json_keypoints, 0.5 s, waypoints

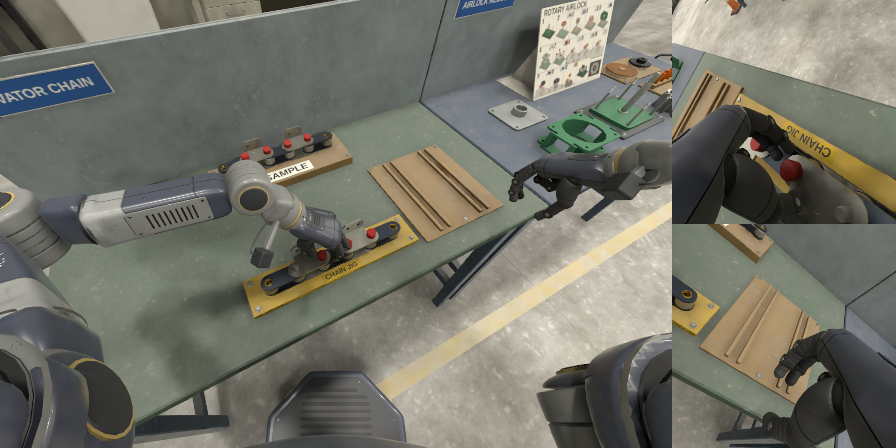R 433 -370 1043, 0 0 -100, 90 43 0, 37, tips 15 21 124, 23 72 125, 6 73 125, -10 40 66, -22 39 59. L 395 31 919, 10 6 -99, 2 100 6, 37, tips 15 -21 124, 24 -73 125, 7 -73 125, -10 -41 64, -21 -40 57. Base. Head 0 54. Camera 106 -1 1436, 58 0 -81, 0 -100 0
{"right": {"points": [432.7, -370.0, 1162.7, 407.2, -382.3, 1042.7, 458.2, -357.8, 1042.7], "thumb": [14.9, 20.8, 124.0], "index": [23.3, 72.3, 125.0], "middle": [6.2, 72.6, 125.1], "ring": [-10.0, 40.1, 65.7], "little": [-21.5, 39.4, 59.3]}, "left": {"points": [383.2, 24.2, 1038.1, 395.7, 59.2, 920.5, 394.4, 2.5, 917.2], "thumb": [14.6, -21.1, 123.9], "index": [23.8, -72.8, 124.9], "middle": [6.6, -73.0, 124.7], "ring": [-9.9, -41.2, 64.4], "little": [-21.4, -39.5, 57.5]}, "base": [0.0, 0.0, 0.000], "head": [0.000, 0.948]}

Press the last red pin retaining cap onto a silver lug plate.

{"right": {"points": [432.8, -369.9, 1162.6, 407.5, -382.1, 1042.6, 458.1, -357.9, 1042.6], "thumb": [14.8, 20.9, 124.0], "index": [23.7, 73.0, 125.0], "middle": [6.1, 72.7, 125.1], "ring": [-10.1, 40.1, 65.7], "little": [-21.0, 39.5, 59.5]}, "left": {"points": [383.0, 24.4, 1162.1, 395.6, 59.3, 1044.5, 394.3, 2.7, 1041.3], "thumb": [14.7, -21.2, 123.9], "index": [23.8, -72.7, 124.9], "ring": [-9.9, -40.2, 65.4], "little": [-21.7, -39.6, 58.9]}}
